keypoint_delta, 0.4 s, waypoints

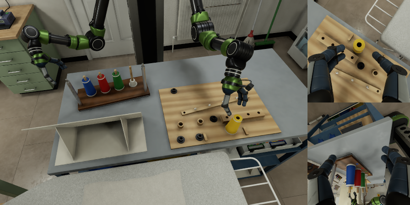R -569 718 757, 41 91 -6, 12 0 99, 110, tips 0 -65 146, 12 62 147, -12 63 147. L 330 656 457, 30 87 -39, -80 0 -61, 65, tips 0 42 145, 12 -40 146, -12 -40 147. Base. Camera 813, -3 80 60, 100 4 0

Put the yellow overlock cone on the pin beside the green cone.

R500500500499500496500500505t500500500i500500500m500500500 L517558477497499496504500502t500500500i500500500m500500500 B500500500
